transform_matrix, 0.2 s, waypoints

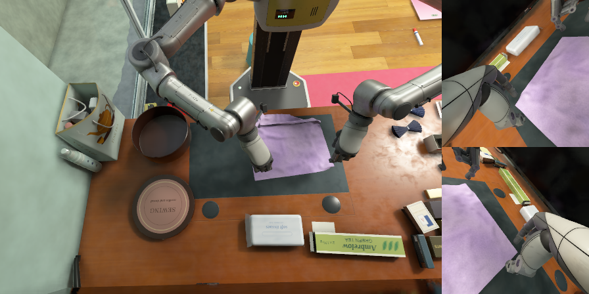R 639 -175 66, -1 -1 -100, 87 49 -1, 25, tips 14 22 134, 16 80 135, 7 47 80, -11 43 72. L 618 85 64, -1 0 -100, -94 34 1, 25, tips 14 -22 134, 16 -79 135, 7 -47 80, -11 -43 71. Camera 882 -266 856, -36 -5 -93, 3 100 -7
right matrix: -0.490 0.872 -0.008 0.639 0.872 0.490 -0.007 -0.175 -0.002 -0.010 -1.000 0.066; gripper: 0.025; thumb: 0.014 0.022 0.134; index: 0.016 0.080 0.135; middle: 0.007 0.047 0.080; ring: -0.011 0.043 0.072
left matrix: -0.336 -0.942 -0.009 0.618 -0.942 0.336 0.002 0.085 0.001 0.009 -1.000 0.064; gripper: 0.025; thumb: 0.014 -0.022 0.134; index: 0.016 -0.079 0.135; middle: 0.007 -0.047 0.080; ring: -0.011 -0.043 0.071

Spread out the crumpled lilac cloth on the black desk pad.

right matrix: -0.512 0.859 0.000 0.656 0.859 0.512 0.003 -0.172 0.002 0.002 -1.000 0.037
left matrix: -0.334 -0.943 0.000 0.630 -0.943 0.334 0.001 0.081 -0.001 0.000 -1.000 0.036
